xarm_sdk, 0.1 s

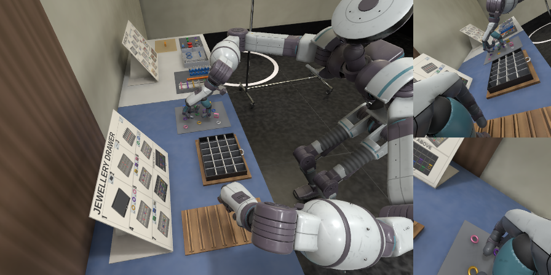R 782 -182 29, 0 -1 -100, 98 -21 0, 17, tips 24 32 133, 25 84 135, 9 55 93. L 816 372 92, 5 -20 -98, -25 95 -21, 1, tips 22 -43 153, 24 -74 155, 9 -55 92. Base. Camera 966 719 742, -17 -71 -68, -96 28 -5
right.set_servo_cartesian([782.5, -182.0, 29.4, 179.9, 0.3, 77.7])
right.set_gripper_position(122)
right.move_thumb(24.1, 32.1, 133.2)
right.move_index(25.4, 84.5, 135.2)
right.move_middle(8.8, 54.7, 92.9)
left.set_servo_cartesian([815.8, 372.4, 92.0, -168.1, 0.0, -165.4])
left.set_gripper_position(8)
left.move_thumb(21.5, -42.7, 152.6)
left.move_index(23.9, -73.7, 154.8)
left.move_middle(8.9, -54.7, 92.4)
base.move(0.0, 0.0, 0.0)

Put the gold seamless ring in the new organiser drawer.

right.set_servo_cartesian([779.8, -181.1, 17.4, 179.9, 0.3, 77.7])
right.set_gripper_position(121)
right.move_thumb(24.2, 32.7, 132.9)
right.move_index(24.9, 84.5, 135.1)
right.move_middle(8.8, 54.8, 93.0)
left.set_servo_cartesian([816.1, 372.2, 91.9, -168.2, 0.0, -165.4])
left.set_gripper_position(12)
left.move_thumb(22.1, -42.9, 152.6)
left.move_index(23.7, -73.7, 154.7)
left.move_middle(8.9, -54.7, 92.5)
